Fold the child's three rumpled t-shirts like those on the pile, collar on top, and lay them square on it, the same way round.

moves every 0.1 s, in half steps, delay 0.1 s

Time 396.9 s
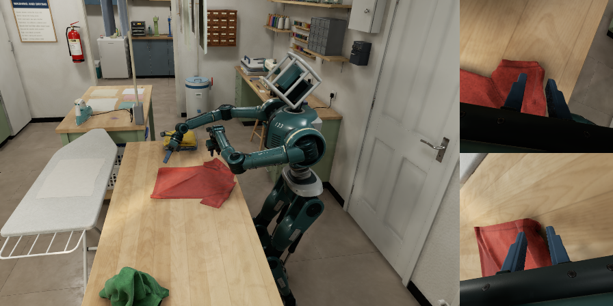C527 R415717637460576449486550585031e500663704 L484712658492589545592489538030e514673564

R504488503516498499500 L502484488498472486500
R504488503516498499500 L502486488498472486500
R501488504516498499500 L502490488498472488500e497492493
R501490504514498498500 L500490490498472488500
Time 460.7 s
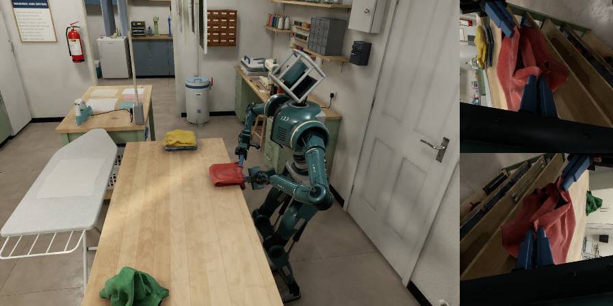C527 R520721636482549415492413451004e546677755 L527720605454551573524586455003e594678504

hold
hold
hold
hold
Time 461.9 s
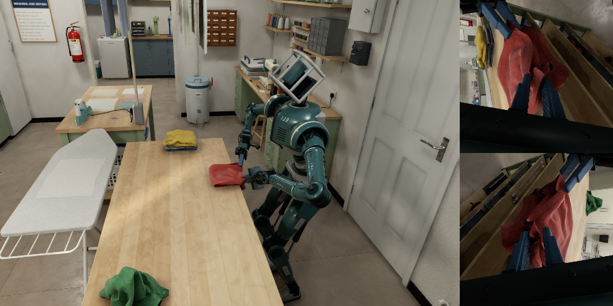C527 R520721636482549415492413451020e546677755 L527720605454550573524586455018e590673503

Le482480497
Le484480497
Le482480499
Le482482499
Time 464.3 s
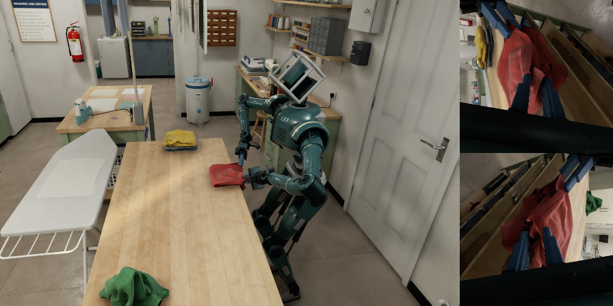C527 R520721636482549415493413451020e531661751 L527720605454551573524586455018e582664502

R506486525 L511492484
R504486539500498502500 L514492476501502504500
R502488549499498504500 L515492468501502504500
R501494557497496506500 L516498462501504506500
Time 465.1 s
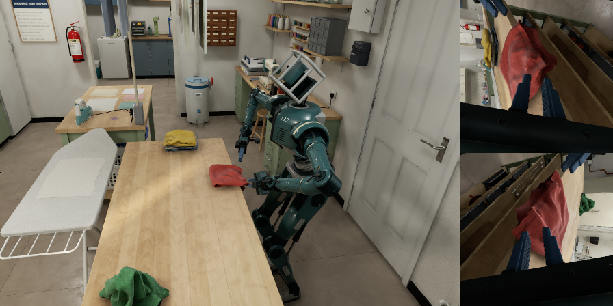C527 R520718654481546413502412453020e552654763 L532719593452546575515588455018e597657499

R495528530498494512500 L506528477498506512500
R493524515498494510500 L502522486498504510500
R493518507499496506500 L501514492499502506500
R495512505499500504500 L499508496499502504500
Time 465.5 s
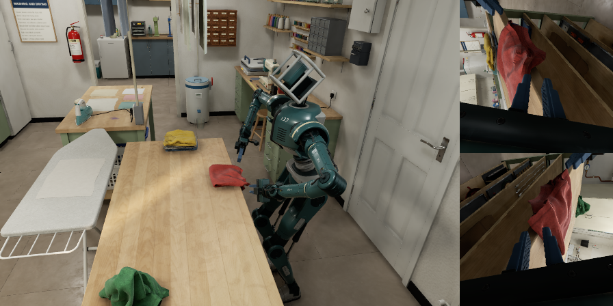C527 R519724661482542411512411456020e556655764 L534725588451543576504588453018e601659499

hold
hold
hold
hold
hold
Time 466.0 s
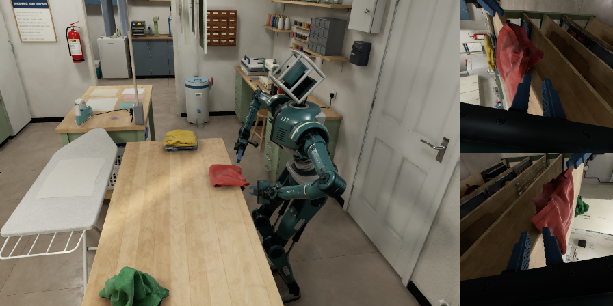C527 R519725661481542411513411456020e556655764 L534726587451542577503588453018e600659499

R501502496500498502530 L499498504500500500528
R501506494 L499498506
R500510488501496506500 L496496513500500502500
R501514480502494511500 L492494521
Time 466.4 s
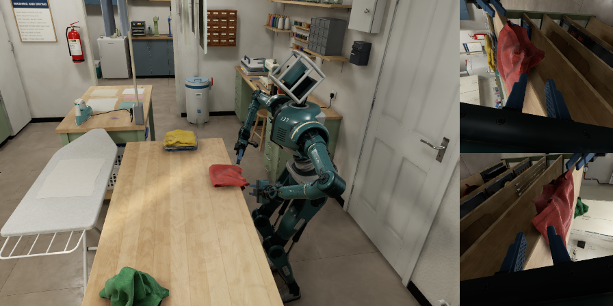C527 R519725660481541411515411456037e554656763 L533725588451542576502588453032e600659499

R503514470502494512500 L489492531501502504500
R504512462500494512500 L486494536
R503506456501496508500 L483496542500500502500
R501500456499498504500 L483498542
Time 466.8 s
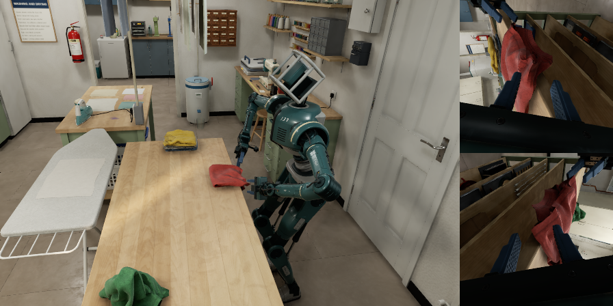C527 R520728653482540410524413456050e549660761 L531724595451541577500588453046e597664500

R500500462 L488500536
R497502471 L493500527
R497500481 L495500519
R498500488 L496502512
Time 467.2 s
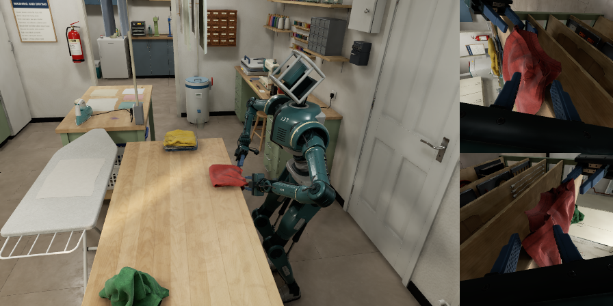C527 R520728646482540410525413457050e547668758 L528724602451541577500588453046e594672502

hold
hold
hold
R500498502500500498460 L500500500500500500460
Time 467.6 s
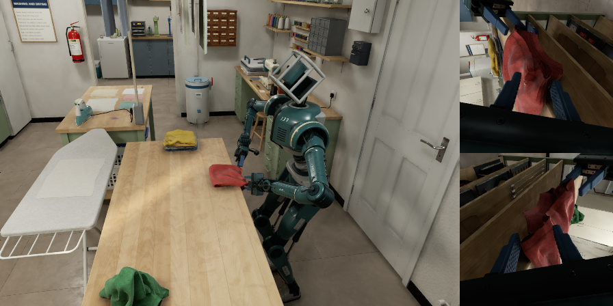C527 R519728644482540410525414457050e547670758 L528724603451541577500588453046e593674503

R497496504501502496460 L500500498500500500460
R495492507499504494460 L499500496502500498460
R494490511497506491462 L499498494503498496500
R494490511497506491500 L499498494
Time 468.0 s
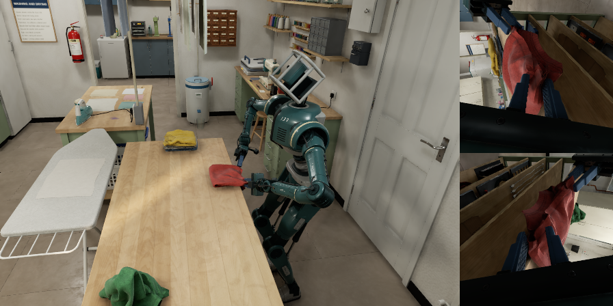C527 R519727646481540410521413456024e546668758 L528724603451540577501589454017e593673503

R497494506
R498498502498500498500
hold
L500500500
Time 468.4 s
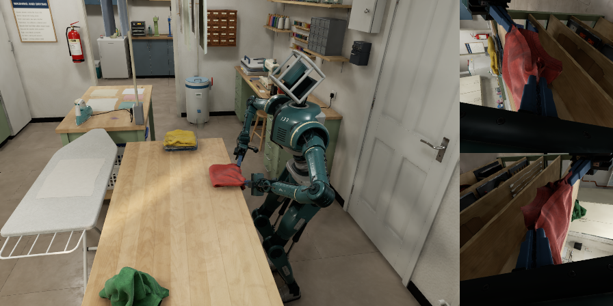C527 R518726647481540410517411457003e546666759 L528724602451541577502589454003e593673502

hold
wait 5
Re508508501
hold
L500500500
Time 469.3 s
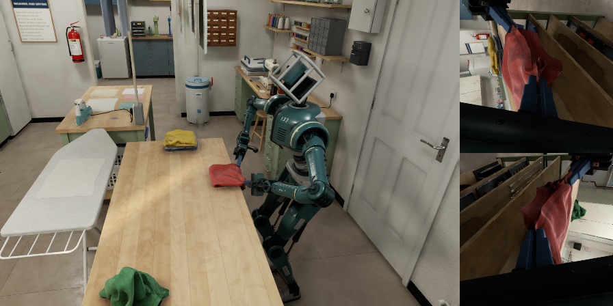C527 R518726647481540410518411457003e546666759 L528724602451541577502589454003e593673502

Re508506501
hold
hold
Re508506501
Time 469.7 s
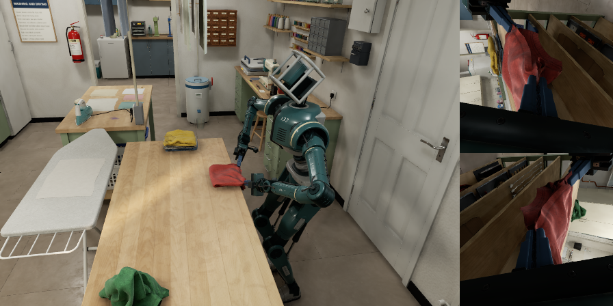C527 R518726647481540410517411457003e548667759 L528724602451541577502589454003e593673502

hold
hold
Re506506501
hold
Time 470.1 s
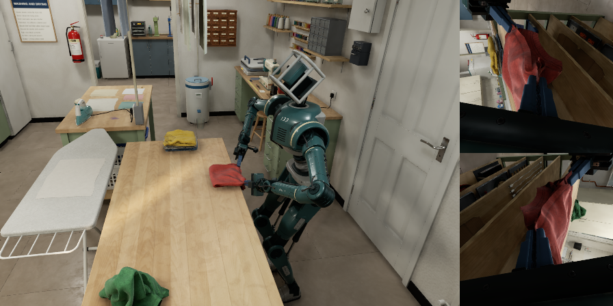C527 R518726647481540410517411457003e549668759 L528724602451541577502589454003e593673502

Re508506501
hold
Re510508502
Re512510502
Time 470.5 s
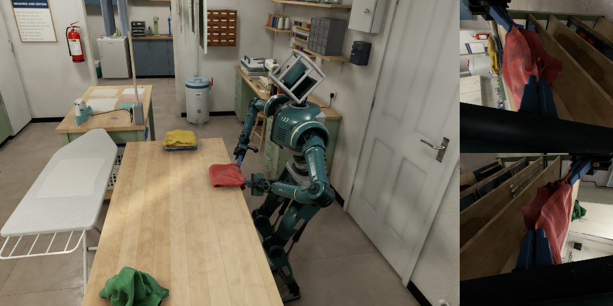C527 R518726647481540410518411457003e550669760 L528724602451541577502589454003e593672502

Re512510502
R500498500501502496500 L500498500500498498500
R500494498499502494500 L500496500503498494500
R498488498500504490500 L500492500504496490500
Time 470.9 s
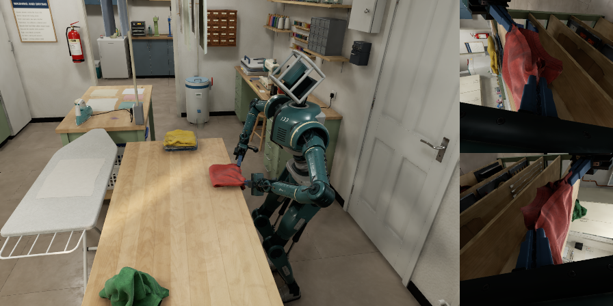C527 R518726647481540410516411457003e552670760 L528724602450541577503589455003e593673502

R500484500498506486500 L498488500506494487500
R496478501497510479500 L496482499509492483500
R494476501496512473500 L494476497510490477500
R490472500497512471500 L490472498510490475500
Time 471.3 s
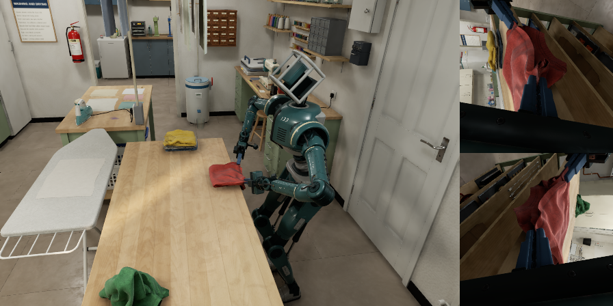C527 R517722647481541411502409458003e549666760 L527721602451542577515591460003e592671502

R490472500497512471500e486468500 L488472500513488474500
R488470500497512471500 L488474500513488474500
R486468500497512469500 L488476502513488474500e492490499
R484468499497512469500 L484474501512488476500
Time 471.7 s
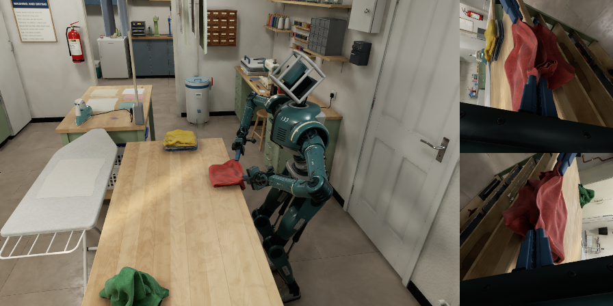C527 R515715647483544412476411461003e545657760 L524714602453544576537588472003e589665501

R484470497497512469500 L482474499512490476500
R483468495497512469500 L478472496513490474500
R478466496497514469500 L477472494513488474500
R474468498497514471500 L477472494513488474500
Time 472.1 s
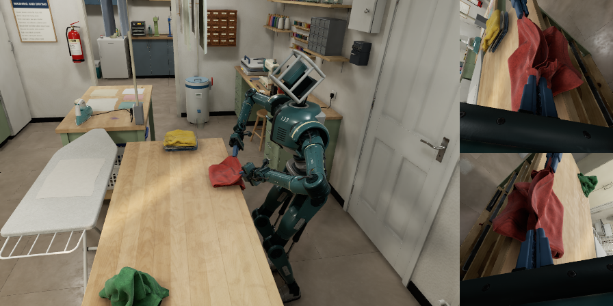C527 R512710646485545412456417465003e544653759 L520709601455545577553583482003e587662501

R470468499495512471500 L474472496513488474500
R464466498495512469500 L468468497513488472500
R462466498495512469500 L464468496513486472500
R460466497497512471500 L462466496513488474500
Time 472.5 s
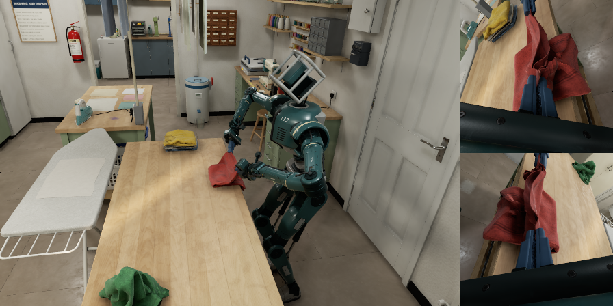C527 R505703646487546412436429472003e542651758 L514703600457547577570572495003e584660501

R460468497497512471500 L462466498513488474500
R458468495497512471500 L458466495513488474500
R459470493497514471500 L457470491513486472500
R459472493497514471500 L457472491515486472500
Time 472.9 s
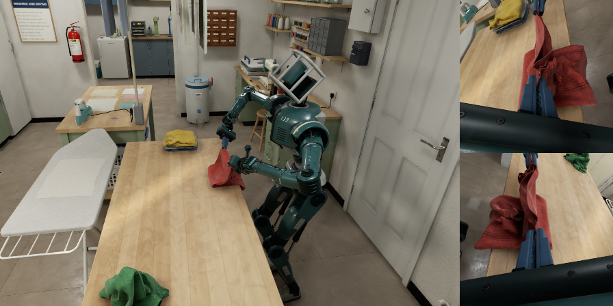C527 R496696645489547413420444479003e538648756 L506695599459547578582557508003e579659502

R460476495497512471500 L461478493513488474500
R456480497497512471500 L459482493510488475500
R452482494499514471500 L455482492511486473500
R452484494499516471500 L453482492511484471500
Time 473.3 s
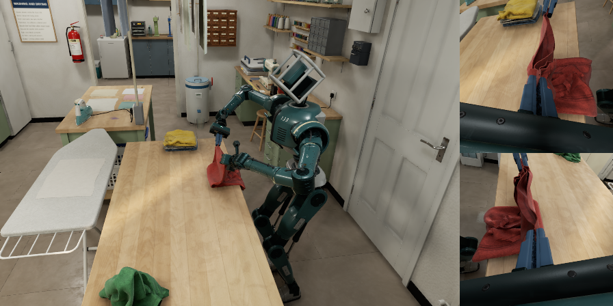C527 R487691644491548413408463489003e533645753 L497691597462548579590538521003e574658503

R452486496499514471500 L451482492511486473500e465488512
R450486498499514471500e472482475 L449484491511486473500
R448486497499514471500 L448488493509486473500
R448490495501516472500 L451492492509484473500
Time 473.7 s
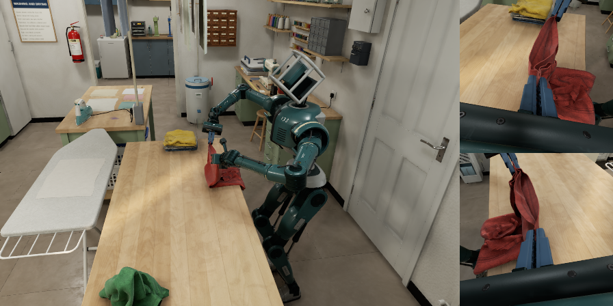C527 R477688643493549413401483499003e527642748 L486687595463549579593517533003e567656506

R452496494501516472500 L453498492511484473500
R452502494499516471500 L451504492511484473500
R450508494498518473500 L448508493510482475500
R450514496498520473500 L446510493510480477500
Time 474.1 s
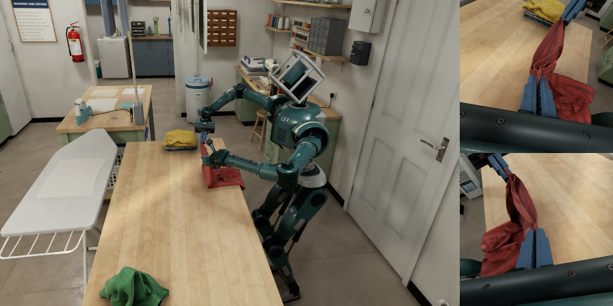C527 R467687641493551414401504510003e521640742 L476687593464550579590496544003e560656509

R452516496498520475500 L451512492510480477500
R454520496498520475500 L453518492508480475500
R454520496498520473500 L453522492508480475500e470498523
R452522496498520473500 L452524494510480475500
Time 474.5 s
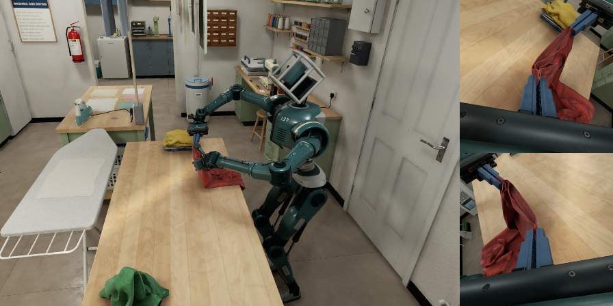C527 R457691640491551415406523524003e516640736 L465691592462551577580477555003e553657513

R454522496500518476500 L456524495510482477500
R456524497500518476500 L456526495510482477500
R458522495498520473500 L456522495510480475500
R460524495498522475500 L460524495508478475500
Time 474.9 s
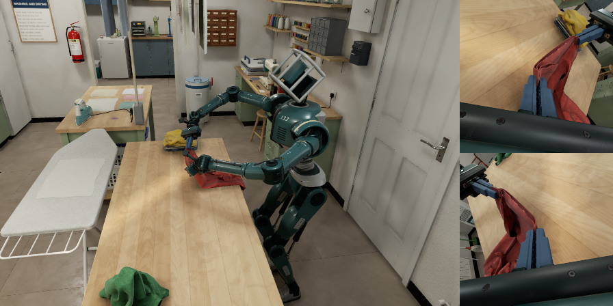C527 R447696639489553416416540536003e510641728 L455696590461552576567460562003e547658519

R460524495498522475500 L463526494508478477500
R463526494500522478500 L464528496510478479500e478500523
R465530492500522478500 L466530498510478479500
R465534492500524478500 L466528496508476479500
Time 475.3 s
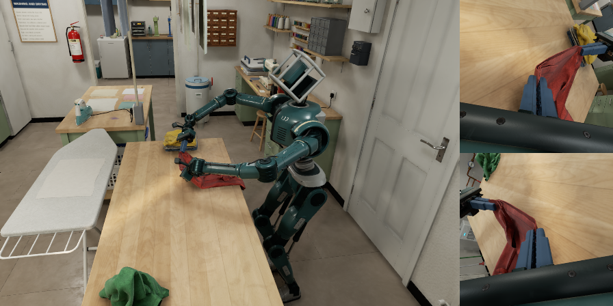C527 R439701637486555418431554548003e507644721 L447702589458554573548445568003e541659524

R465532492500524478500 L469530493506476479500
R466534494500524478500 L469530493508476479500
R470536495498524477500 L468532495508476479500
R472538497498524477500 L466534494508476479500
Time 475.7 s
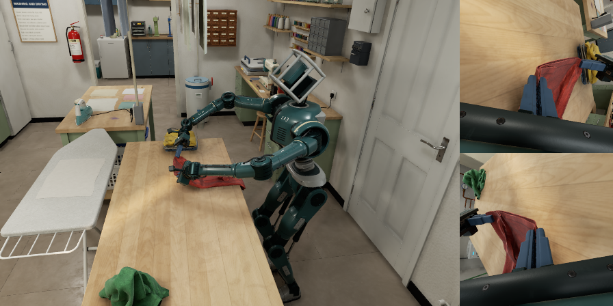C527 R432708636481557420451565558003e503647714 L441708588454556569527435571003e537660529

R472536499499524480500 L466534494507476481500
R468536499499524482500 L467538492507476481500e482526534
R466540496499526482500 L469542493507474483500
R470538495501524484500 L472540495506476487500
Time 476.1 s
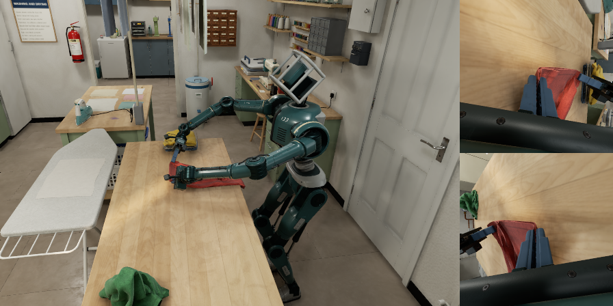C527 R426716635477560423472571564003e501652707 L434716586451559564504429570003e533664537

R478528496500520490500 L478530496504480490500
R488522500501514492500 L487522496501486492500
R492514501501510494500 L490516496501490494500
R496506499 L494508497
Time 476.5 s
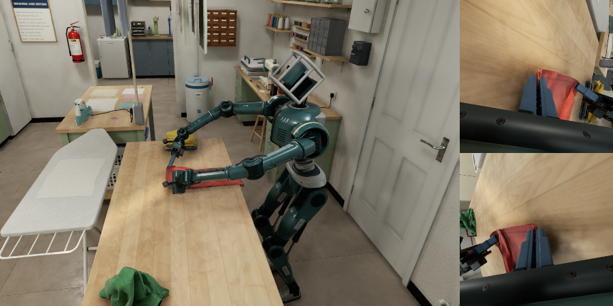C527 R422722634472562427486573567003e500657701 L430722586448561559490427568003e530668542

hold
hold
R500500500 L500500500
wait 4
R498506502
R498510502
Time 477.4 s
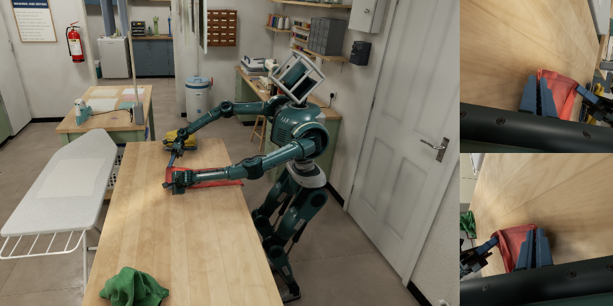C527 R422723634471562427487573567003e500657700 L429723586447562559489427567003e530668543

R498512500
R498510500
hold
hold
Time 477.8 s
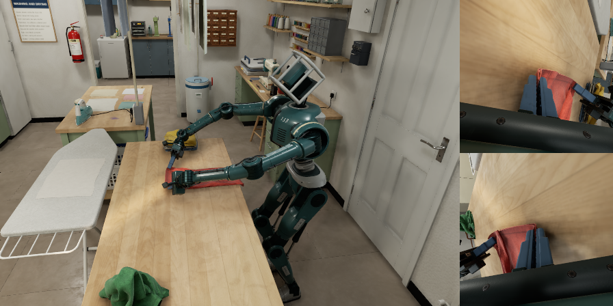C527 R421725634472562427487573567003e500659699 L429723586447562559489427567003e530668543

hold
R500500502500500500517
hold
hold
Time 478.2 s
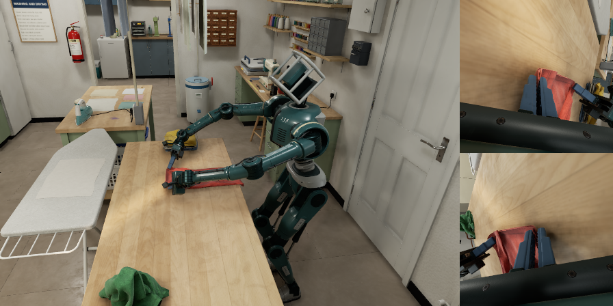C527 R421724634472562427487573567011e500659699 L429723586447562559489427567003e530668543

hold
hold
hold
hold
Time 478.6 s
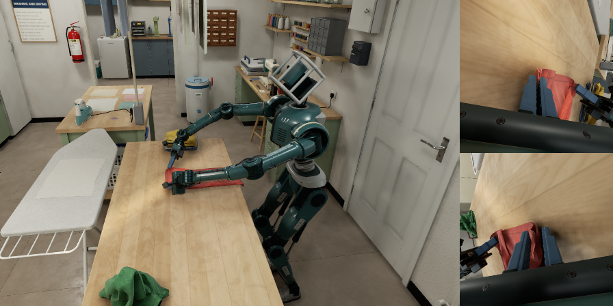C527 R422724633472561426487574566019e500659699 L430723585447561559489427567003e530668543

R498508514
R498504524
R500498536
R505490545504502501500
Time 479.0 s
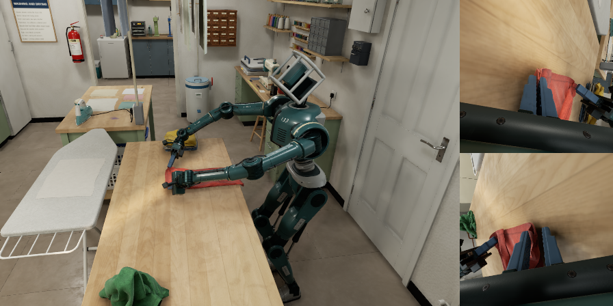C527 R421724636471562427487573567020e500659700 L429723585447562559489427567003e530668543

R513468545
R520446540502500500500
R525434531
R527430523
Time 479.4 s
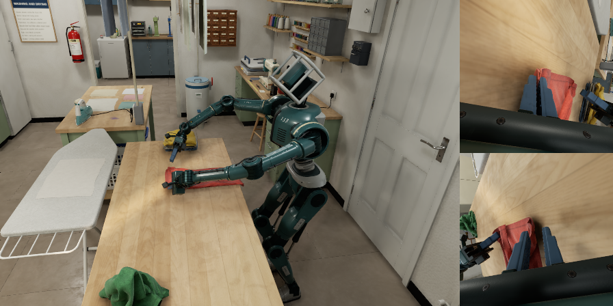C527 R424716645471563428488572568020e502651710 L429723586447561559489427567003e530668543

R522440512
R515454507
R510470502500500498500
R506480499
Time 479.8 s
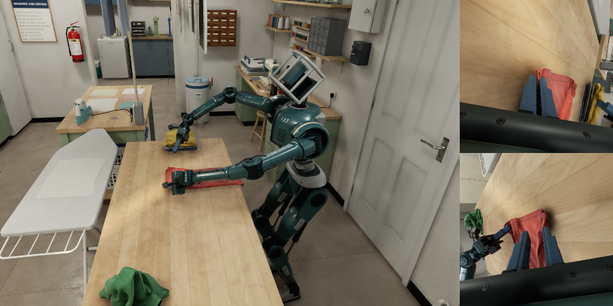C527 R428704648471563428488572568020e506640717 L429723586447562559489427567003e530668543

hold
hold
hold
hold
hold
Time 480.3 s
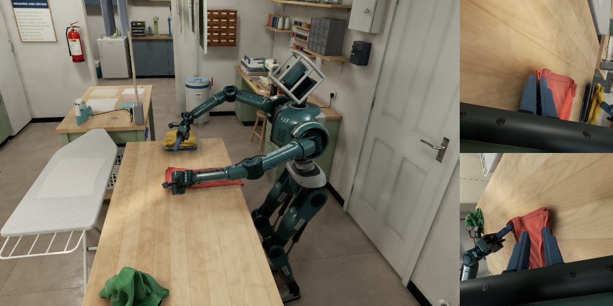C527 R429702647471563428488572568020e506638718 L429723586447562559489427567003e530668543

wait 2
R498498498498500502500e498496498
R493492493495500507500
R488488490492502513500
R486484489489506516500e504512511
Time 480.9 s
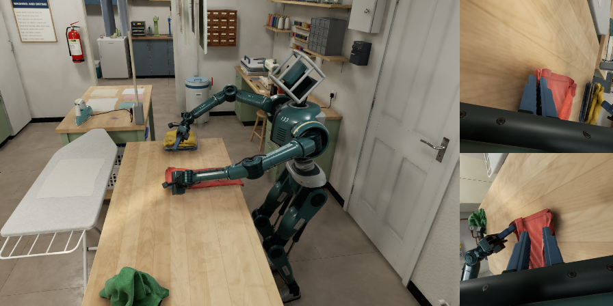C527 R428701646469560427486573567020e506637718 L429723586447562559489427567003e530668543

R480476488486508520500 Le500498500
R473472491486510524500e503516517
R468470499486514526500
R468476511487520526500e508526524
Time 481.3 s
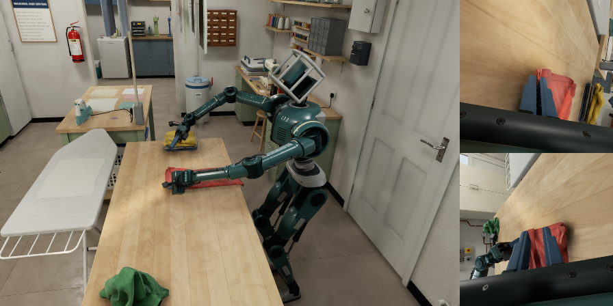C527 R423696644456547424478577560020e507640721 L429722585447562559489427567003e530667543

R466474521491524527500
R466478533498528524500e514526527
R468488545505532519500
R475500553512532512500
